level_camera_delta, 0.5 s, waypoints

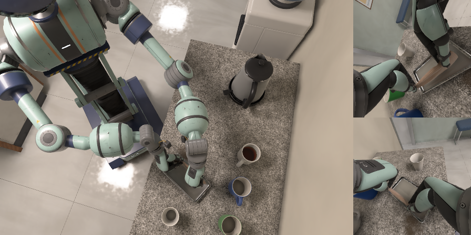R -4 987 144, 70 70 14, -26 44 -86, 0, tips 15 38 126, 17 51 125, 6 45 63, -10 43 56. L 79 982 79, 48 88 -5, 53 -24 82, 0, tips 14 -43 126, 16 -55 126, 6 -45 63, -10 -43 56. Camera 1089, -2 95 33, 100 2 0

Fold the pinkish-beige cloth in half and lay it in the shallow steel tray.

R493526494t500514495i502489496m500500500r500500500 L495527493500500500501t503476490i504523490r500500500
